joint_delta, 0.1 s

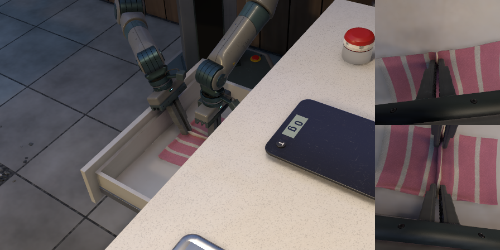R joints 4 10 -7 95 24 -79 142, 537 -196 17, 27 28 -92, 72 -70 0, 8. L joints 58 -13 -103 34 76 -62 -80, 608 -113 14, -1 -1 -100, 72 -70 0, 6. Torso joints 627. Camera 1647 -268 1076, -73 5 -68, 16 98 -9

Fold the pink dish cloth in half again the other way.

R501500500500500497501499 L501503500505500498502495
